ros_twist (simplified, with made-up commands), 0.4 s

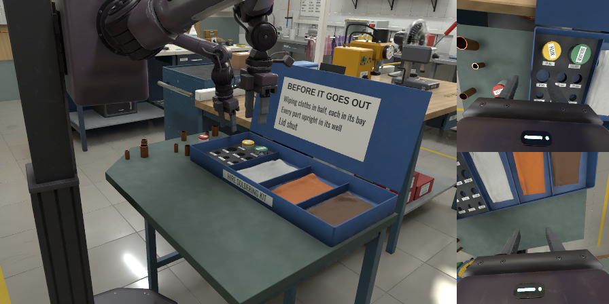R 391 -194 282, -1 0 -100, 0 -100 0, 53. L 550 229 107, 17 3 -98, 14 -99 0, 60. Base. Camera -146 -984 562, 46 80 -37, 87 -49 3

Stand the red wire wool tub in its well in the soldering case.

right_twist: {linear: {x: 0.000, y: 0.002, z: 0.000}, angular: {x: 0.00, y: 0.00, z: 0.00}}
right_gripper: {position: 0.053}
left_twist: {linear: {x: -0.111, y: 0.145, z: -0.007}, angular: {x: -0.01, y: -0.01, z: -0.02}}
left_gripper: {position: 0.060}
cmd_vel: {linear: {x: 0.000, y: 0.000}, angular: {z: 0.000}}
